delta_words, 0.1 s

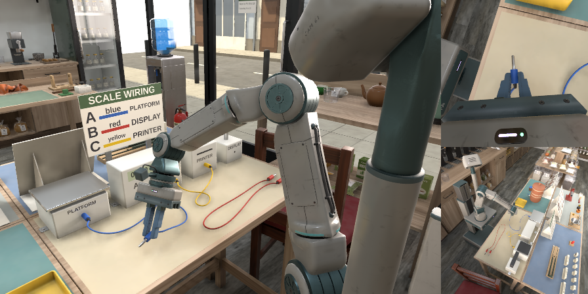R -180 510 667, -20 86 -46, -91 0 40, 13. Base. Camera 568, 0 38 93, 100 0 0

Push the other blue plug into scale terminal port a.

R left 1 up 4 away 12 tipaway 1 cw 6 close 13 B500500500
